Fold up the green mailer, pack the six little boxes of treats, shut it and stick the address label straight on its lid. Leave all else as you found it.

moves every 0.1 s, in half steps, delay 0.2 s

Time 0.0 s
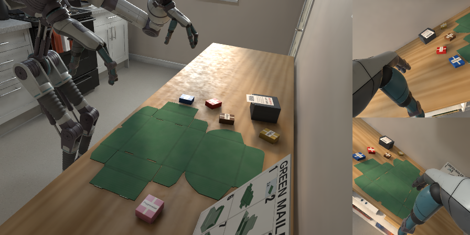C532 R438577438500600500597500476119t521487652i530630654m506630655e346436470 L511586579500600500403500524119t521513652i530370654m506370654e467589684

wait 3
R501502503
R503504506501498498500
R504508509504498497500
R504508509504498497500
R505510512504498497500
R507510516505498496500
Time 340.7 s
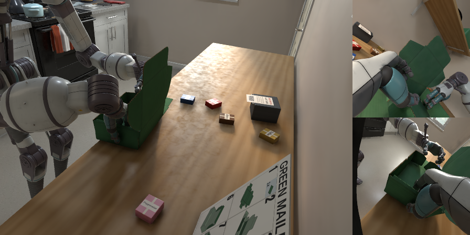C532 R458630428500600500522500597012t521545651i530578653m506577653e348594400 L476613490474513404406521528053t521479653i530405654m506405654e377624620

Rt500500499i500501499
Ri500500499
Ri500499499 L498502499
Rt500502500 L500506500
Rm500499499 L500508500
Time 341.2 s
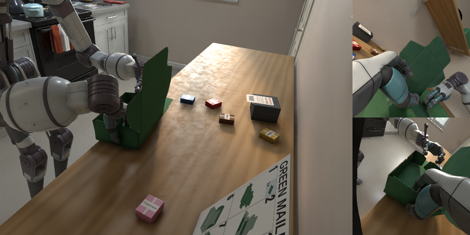C532 R458630428500600500522500597016t521543651i530580653m506579653e348594400 L476613490474513404406521528053t521479653i530405654m506405654e377624620

Ri500498500 L500508500
Rt500502499 L498508499
L500508500
Rt500503499i500498500 L500510500
L500510500
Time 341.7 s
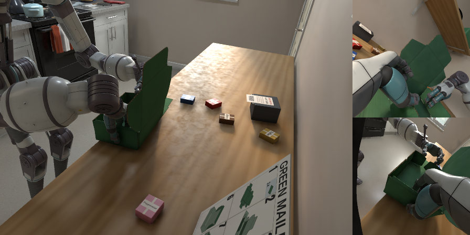C532 R458630428500600500522500597015t521544651i530580653m506578652e348594400 L476615490474513404406521528053t523478653i530405654m506405654e376624619

Rm501499500 L498508499t497502500
Ri500498500 Lt496503500
Rm500499501 L498506499t496504500
Lt495505500
Rm499500500
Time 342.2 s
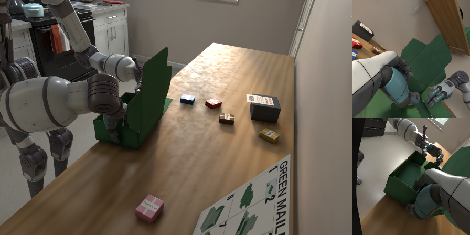C532 R458630428500600500522500597014t521544651i530579653m507578653e348594400 L476616491474513404406521528051t524476653i530405654m506404654e376625619

Rt500504499 Lt496499500i500503500m500503500
Ri500499499 L499508497501500503500t497498500i500504500m500505500
Rt501504500 L498510499i500504500
L500510500500500504500t498501500i500499500m499500500
L500510500502500505500t499489498i500507499m499503499
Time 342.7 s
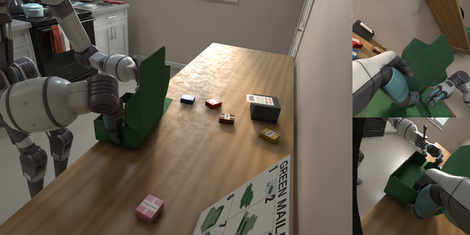C532 R458630428500600500522500597013t521545651i530579653m506578653e348594400 L476617490474513404406520528043t524472653i530409654m507408654e376624619

L500510500502500505500t499479495i500514497m499507498
Rt501503499 Lt500476494i500517497m499508498
Lt500489497i500509498m499506499
Lt498520505i500488503m499497502
L500508500
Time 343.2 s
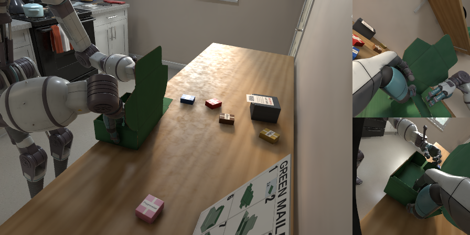C532 R458630428500600500522500597013t521545651i530579653m506578653e348594400 L476617490474513404406518528011t523450648i530425651m507413653e376624619

Rt500503498 Li500489502m498496502
Lt498510501
Lt496509500
Lt495510500
Lt495511500
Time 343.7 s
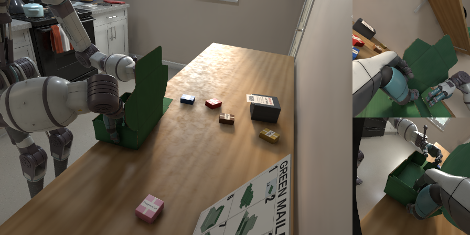C532 R458630428500600500522500597014t521544651i530579653m506578653e348594400 L476617491474513404406518528037t525468653i530410654m506411655e377624620

Lt494512501m498497500
Rt501504499i499498500 Lt494512501
Lt493513501
Lt492512501m499497501
Ri500499500 L497512496502500501500t491512500m499497501
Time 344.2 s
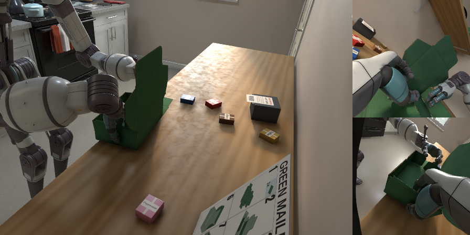C532 R458630428500600500522500597013t521544651i529579653m506578653e348594400 L476616491474513404406517528041t525471653i530410654m505411654e377624620

hold
Ri501499500 Lt490511500
L496514498t490511500
hold
Lt489510500
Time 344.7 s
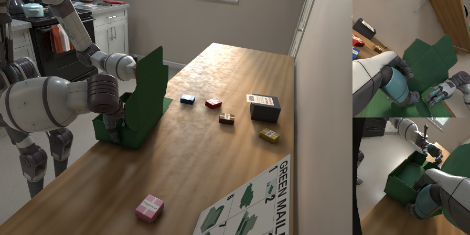C532 R458630428500600500522500597013t521545651i530579653m506578653e348594400 L476616491474514404406517528043t524474653i530410654m505410655e378623621

Lt489511500m500497500
L495514497t488515499i500496500m500493500
Rt500505500 L489512499t488519498i500493500m499488500
L487512499t487521498m499489500
L488510500t489517498m499492500
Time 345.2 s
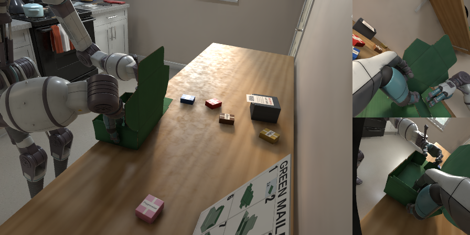C532 R458630428500600500522500597013t521545651i530579653m506578653e348594400 L475616491473514405406516529057t521481653i530405654m506402654e377623622

Ri500499499 L489510499
Rt501504498 L489510499t498495500i500506500m500503500
L491512500t500478498i500514498m500509499
L494510499t502466494i500520496m500514498
Lt501472494i500514497m500513498
